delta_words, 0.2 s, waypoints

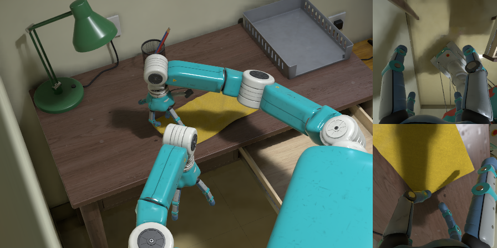R -150 1368 1347, 1 100 6, -67 5 -74, 25, tips 0 -19 123, 96 0 108, 0 19 123, -96 0 109. L -76 1293 991, 0 100 0, 37 0 93, 126, tips 0 73 123, 73 0 123, 0 -73 123, -73 0 123. Camera 2197, -4 72 69, 100 6 0

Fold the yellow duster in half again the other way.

R right 2 down 1 near 2 tipnear 3 cw 9 close 1t500500500i499500500m500500500r500500500 L right 0
